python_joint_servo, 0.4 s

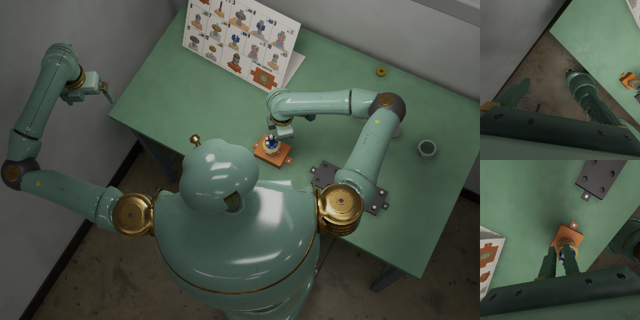R joints 84 33 -104 112 102 -91 9, 378 -115 995, 0 0 -100, -99 -17 0, 15. L joints 106 74 -82 103 153 -141 86, 394 420 1250, 0 0 -100, 0 -100 0, 110. Torso joints 448. Base. Camera -265 -117 2548, 34 8 -94, 0 -100 -9
right.servo_j([1.465, 0.571, -1.807, 1.959, 1.788, -1.584, 0.161])
right.gripper.move(0.015)
left.servo_j([1.857, 1.293, -1.434, 1.803, 2.677, -2.457, 1.494])
left.gripper.move(0.110)
torso.move(0.448)
base.move(0.000, 0.000, 0.000)

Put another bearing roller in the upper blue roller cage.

right.servo_j([1.433, 0.825, -1.851, 2.160, 1.675, -1.550, 0.230])
right.gripper.move(0.020)
left.servo_j([1.858, 1.293, -1.434, 1.804, 2.678, -2.458, 1.495])
base.move(0.000, 0.000, 0.001)
